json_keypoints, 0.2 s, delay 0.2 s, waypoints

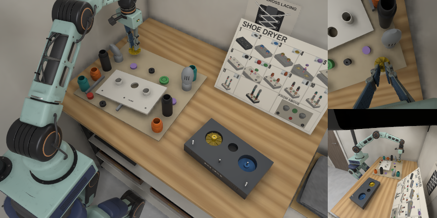R 666 139 875, 1 0 -100, 13 99 0, 17. Base. Camera -115 -528 1746, 49 33 -81, 52 -86 -4
{"arm": {"points": [665.8, 139.4, 995.1, 664.1, 120.8, 875.2, 668.9, 157.5, 875.1]}, "base": [0.0, 0.0, 0.000]}

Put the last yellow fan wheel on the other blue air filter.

{"arm": {"points": [646.7, 96.7, 1015.8, 645.5, 82.5, 895.9, 648.8, 110.1, 895.8]}, "base": [0.2, 0.4, 0.000]}
